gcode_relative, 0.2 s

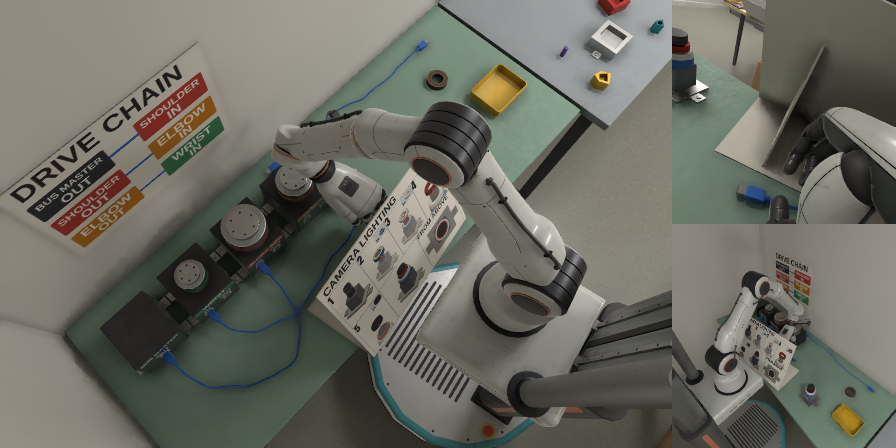R 460 -46 45, -4 -22 -97, -100 2 4, 16, tips 24 40 155, 25 94 157, 9 62 105, -14 57 94, -31 55 84. Base. Camera 233 398 1245, 20 -27 -94, -82 -57 -1

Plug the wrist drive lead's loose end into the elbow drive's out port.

G91 G1 X3.9 Y-10.8 Z-14.6 A-0.1 B0.1 C1.5 S15.8
